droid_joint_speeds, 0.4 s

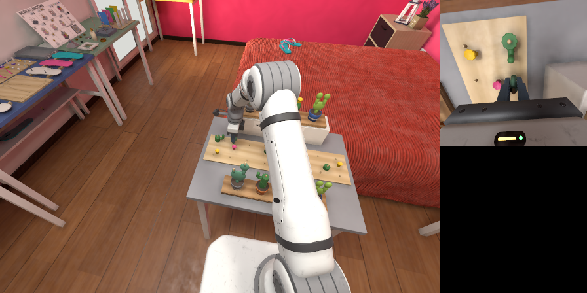R joints -19 52 86 0 43 112, 642 201 43, 0 0 -100, 100 -5 0, 13. Torso joints 505. Base. Camera 0 162 752, 63 10 -77, 16 -99 0

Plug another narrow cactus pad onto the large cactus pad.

[0.00, -0.02, 0.00, 0.00, 0.02, 0.00, 0.93, 0.000, 0.000, 0.000, 0.000]
